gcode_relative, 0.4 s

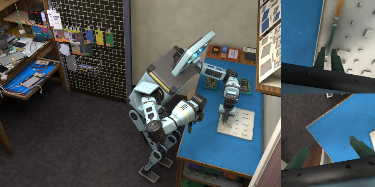R 389 -212 1057, 0 0 -100, 0 100 0, 110. L 471 124 884, 0 0 -100, 96 29 0, 16. Base. Camera 850 -1358 2329, -47 60 -65, 79 61 0

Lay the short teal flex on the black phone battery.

T2 G91 G1 X-1.2 Y-0.8 Z-7.3
